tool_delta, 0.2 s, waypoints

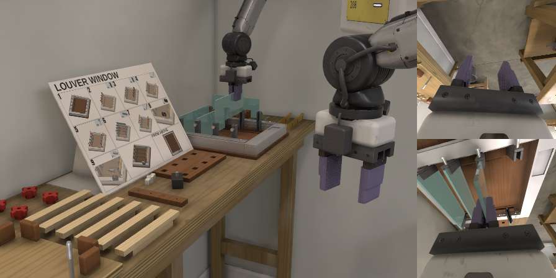R 89 312 1563, -1 100 -1, 89 0 -47, 4. L 198 253 626, 0 100 -1, 66 -1 -75, 52. Base. Camera 453, 0 28 96, 100 0 0

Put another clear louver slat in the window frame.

R500500503500500500499 L500500500 B500500500
